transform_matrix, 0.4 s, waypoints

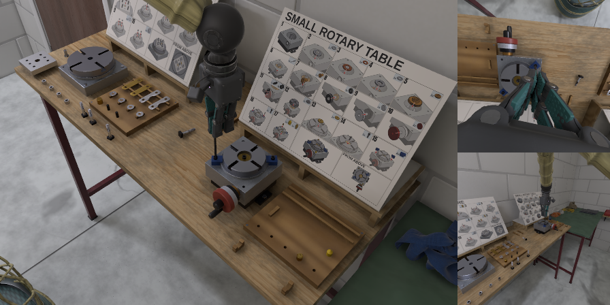R 684 -494 1044, -1 0 -100, 28 96 0, 4. Base. Camera 181 -946 1650, 53 45 -71, 65 -76 0
matrix: -0.959 0.284 -0.006 0.684 0.284 0.959 0.001 -0.494 0.006 -0.001 -1.000 1.044; gripper: 0.004
base: 0.000 0.000 0.000

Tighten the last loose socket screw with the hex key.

matrix: -0.963 -0.270 -0.003 0.684 -0.270 0.963 0.003 -0.485 0.002 0.004 -1.000 1.044; gripper: 0.000
